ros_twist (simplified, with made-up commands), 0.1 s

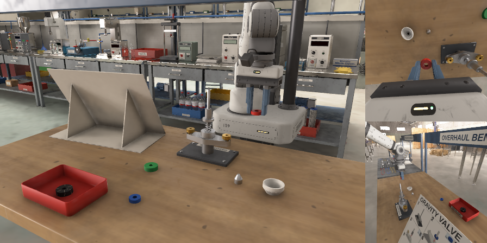R 503 185 195, -1 -1 -100, 2 -100 1, 29. Base. Camera 1275 421 420, -81 -50 -31, -52 85 -1

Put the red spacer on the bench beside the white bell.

twist: {linear: {x: 0.017, y: 0.042, z: -0.182}, angular: {x: 0.00, y: 0.00, z: 0.00}}
gripper: {position: 0.027}
cmd_vel: {linear: {x: 0.000, y: 0.000}, angular: {z: 0.00}}
